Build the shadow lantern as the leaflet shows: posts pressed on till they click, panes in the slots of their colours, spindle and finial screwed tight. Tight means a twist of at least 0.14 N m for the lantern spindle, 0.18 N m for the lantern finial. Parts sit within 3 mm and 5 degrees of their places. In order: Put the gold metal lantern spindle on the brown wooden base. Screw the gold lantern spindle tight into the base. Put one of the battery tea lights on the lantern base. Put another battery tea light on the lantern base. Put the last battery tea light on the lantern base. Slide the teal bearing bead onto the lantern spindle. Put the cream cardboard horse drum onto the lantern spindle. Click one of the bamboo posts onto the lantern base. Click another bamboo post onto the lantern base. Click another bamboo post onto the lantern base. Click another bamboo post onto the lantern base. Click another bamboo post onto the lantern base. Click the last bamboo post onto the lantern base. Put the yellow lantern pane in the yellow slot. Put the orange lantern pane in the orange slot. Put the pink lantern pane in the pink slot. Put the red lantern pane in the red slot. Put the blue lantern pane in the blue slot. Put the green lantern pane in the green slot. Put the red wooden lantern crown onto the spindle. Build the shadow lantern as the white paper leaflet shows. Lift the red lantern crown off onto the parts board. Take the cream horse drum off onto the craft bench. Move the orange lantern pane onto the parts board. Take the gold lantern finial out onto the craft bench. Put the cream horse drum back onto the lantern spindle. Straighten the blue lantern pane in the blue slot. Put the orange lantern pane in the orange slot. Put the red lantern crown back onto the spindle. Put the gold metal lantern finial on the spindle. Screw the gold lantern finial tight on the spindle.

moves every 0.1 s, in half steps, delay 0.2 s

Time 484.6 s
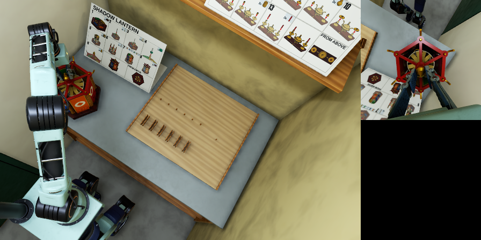C569 R409768392500600500402500479027e434674311

R500500500502586499500
R502500499500602500500
R502500499499612498500
R500500500500610497500
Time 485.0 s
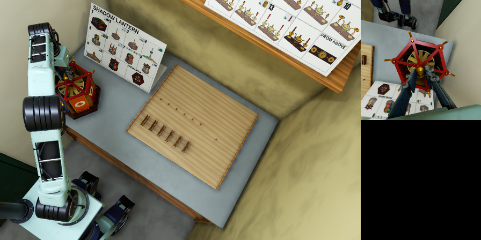C569 R409768392500600500404500528027e431673310

R500500500500612497500
R500500500500614500500
R500500500500614500500
R498500501500612497500
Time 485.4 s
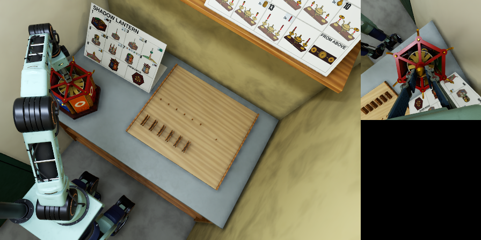C569 R409768391500600500457500590027e427672309

R498500501500612497500
R498500501500612500500
R500500503500612500500e473500497
R500500503502612499500
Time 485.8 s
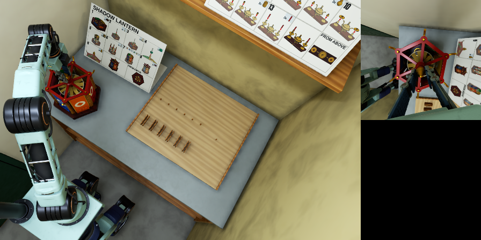C569 R409768391500600500541500591027e422672309

R500500503500614497500
R500500503502610499500
R500500503502612499500
R501500504502612499500
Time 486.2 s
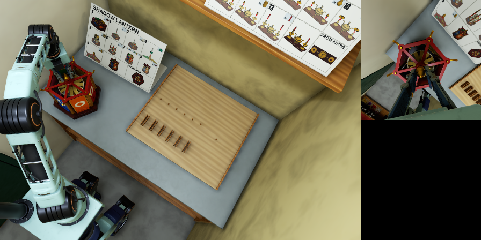C569 R409769391500600500596500529027e417672308

R501500504500614497500
R501500504500612497500
R501500504500614497500
R503498503500612497500e470506499
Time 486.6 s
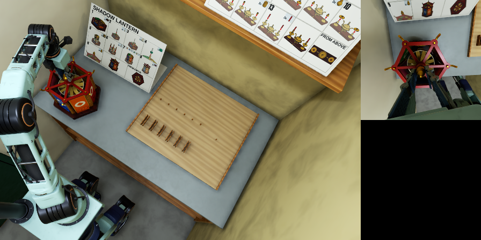C569 R408769391500600500585500447027e412673308

R503498503500614497500
R503498503500612497500
R503498503500610497500
R501498502500612497500
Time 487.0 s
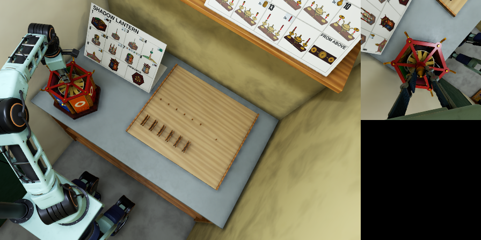C569 R408769391500600499515499401027e406674307

R501498502500612497500
R501498502502614499500
R501498502502612499500e469512498
R501498502500612500500
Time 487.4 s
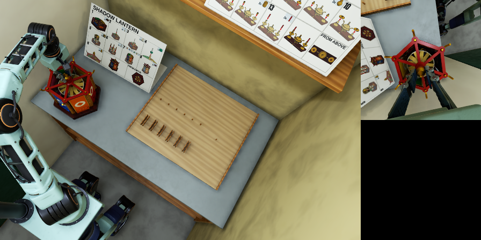C569 R408769391500600499435499424027e401676307

R501498502499598498500
R500498500500580497500
R500498500502560499500e460520500
R500498500500532500500
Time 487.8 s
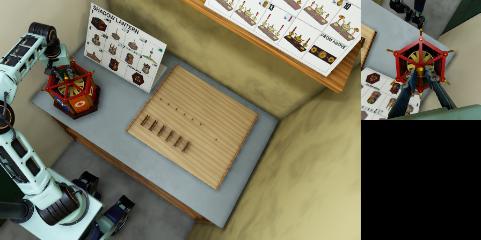C569 R409769391499600499400499493027e395679307

hold
hold
R500498500502500499515
R500498500502500499508
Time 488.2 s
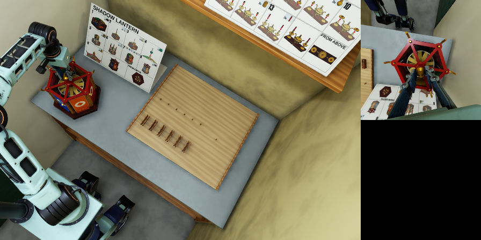C569 R409769391499600500401499514027e391681308

hold
hold
R500502500498488501500
R500500500498454501500
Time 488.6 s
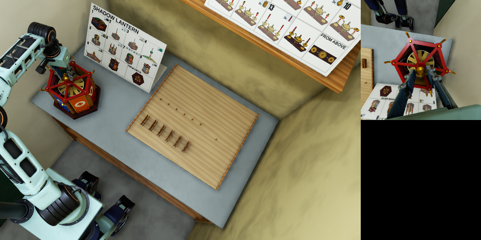C569 R409768392500600500401500514035e391681307

R502500499500420500500
R500500500500400500500
R500500500500394500500
R500500500501388502500e521486497
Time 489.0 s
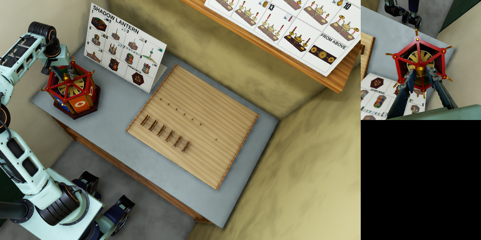C569 R409769391500600500404499472035e396679307

R502498499501388502500
R502500499500388500500
R500500500500390500500
R498500501501388502500
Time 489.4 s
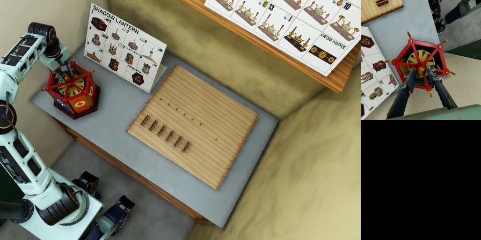C569 R409768391500600500458500409035e401676307

R500500500500388503500
R500498500500388503500
R500500500500388500500
R500500500500390500500
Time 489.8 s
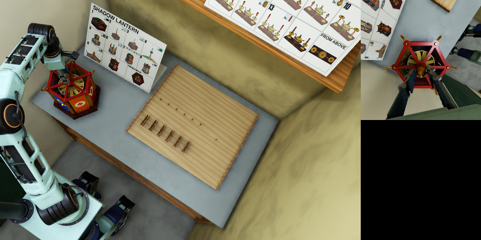C569 R409768392500600500542500409035e408674307

R500500500498390501500e518498503
R500500500498390501500
R499500498500386503500
R502500499501388502500
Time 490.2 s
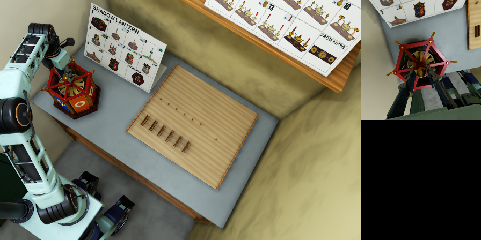C569 R409768392500600500596500472035e412673308

R502500499500390500500
R498500501500388500500
R498500501498388501500
R500500500498388501500e515500503
